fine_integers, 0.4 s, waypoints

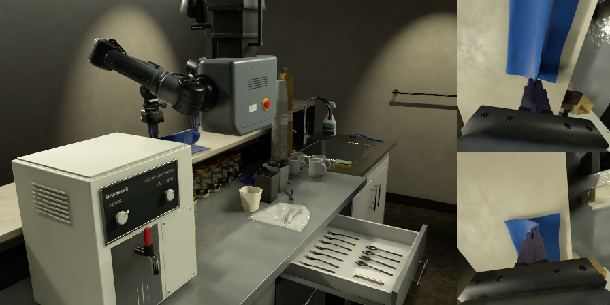R 386 -220 1242, 0 0 -100, -100 6 0, 3. L 400 57 1245, 0 0 -100, -100 6 0, 4. Base. Camera -846 1318 1667, 54 -80 -27, -83 -56 -2
38576,-21972,124199,-21530,22862,-36,319,39981,5696,124459,21533,-22854,78,414,0,0,0

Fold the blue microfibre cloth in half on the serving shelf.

36677,-21895,123388,-21547,22899,23,183,38069,5824,123666,21538,-22821,0,210,-6,-2,1
